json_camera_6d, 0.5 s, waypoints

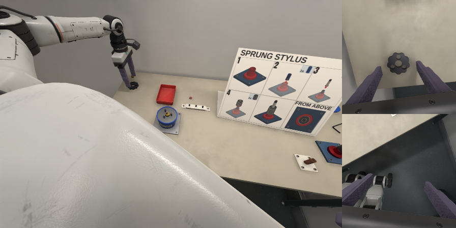R 390 246 207, 0 59 81, 71 56 -41, 128. L -229 -198 690, 0 59 81, -12 80 -58, 85. Base. Head 40 54. Camera 492, 0 -59 -81
{"right": {"position": [0.390, 0.246, 0.207], "rotation": [0.700, -0.577, 0.422, 0.715, 0.565, -0.413], "gripper": 0.128}, "left": {"position": [-0.229, -0.198, 0.690], "rotation": [0.992, 0.100, -0.072, -0.123, 0.802, -0.584], "gripper": 0.085}, "base": [0.000, 0.000, 0.000], "head": [0.701, 0.939]}

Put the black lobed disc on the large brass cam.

{"right": {"position": [0.390, 0.246, 0.207], "rotation": [0.698, -0.578, 0.422, 0.716, 0.563, -0.413], "gripper": 0.128}, "left": {"position": [-0.228, -0.180, 0.720], "rotation": [0.993, 0.093, -0.069, -0.116, 0.803, -0.584], "gripper": 0.085}, "base": [0.000, 0.000, 0.000], "head": [0.700, 0.939]}
